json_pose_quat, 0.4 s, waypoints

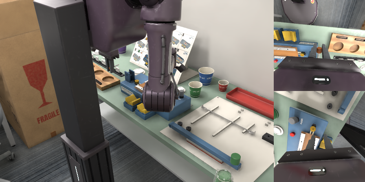R 297 -17 111, 0 -1 -100, -92 -38 1, 30. L 249 295 146, 0 0 -100, 5 100 0, 17. Base. Camera -478 -742 779, 56 65 -52, 73 -68 -6
{"right": {"position": [0.297, -0.017, 0.111], "rotation": [0.004, 0.831, -0.556, 0.000], "gripper": 0.030}, "left": {"position": [0.249, 0.295, 0.146], "rotation": [0.002, -0.027, -1.000, 0.002], "gripper": 0.017}, "base": [0.000, 0.000, 0.000]}

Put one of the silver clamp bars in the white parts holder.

{"right": {"position": [0.301, 0.062, 0.111], "rotation": [0.001, 0.706, -0.709, 0.000]}, "left": {"rotation": [0.001, -0.027, -1.000, 0.002], "gripper": 0.000}}
